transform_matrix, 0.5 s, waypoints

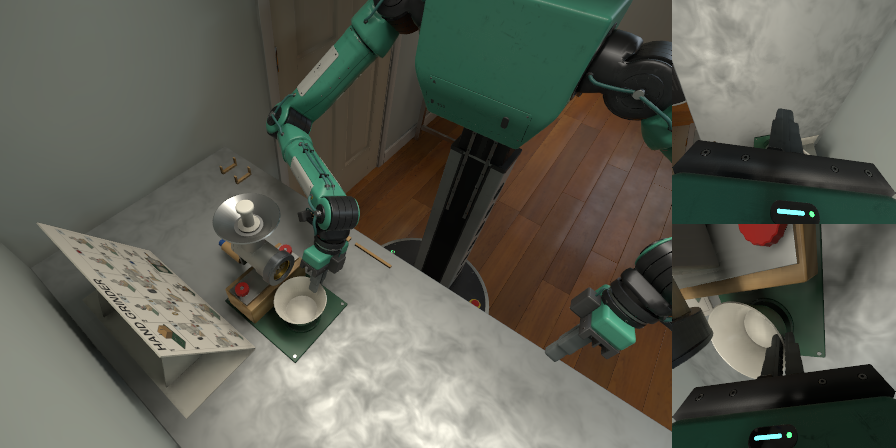R 556 -99 74, 36 0 -93, -93 0 -36, 5. L 480 354 264, 40 -22 -89, 91 3 40, 0. Base. Camera 889 219 864, -50 -39 -77, -63 77 2
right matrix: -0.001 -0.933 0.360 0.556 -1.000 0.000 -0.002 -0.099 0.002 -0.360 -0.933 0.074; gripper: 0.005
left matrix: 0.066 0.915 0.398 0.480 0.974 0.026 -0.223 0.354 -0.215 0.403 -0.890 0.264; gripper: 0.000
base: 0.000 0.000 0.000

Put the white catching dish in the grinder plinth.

right matrix: -0.001 -0.931 0.364 0.558 -1.000 0.002 0.002 -0.097 -0.002 -0.364 -0.931 0.054; gripper: 0.023
left matrix: 0.066 0.915 0.398 0.480 0.974 0.027 -0.223 0.354 -0.215 0.403 -0.890 0.264
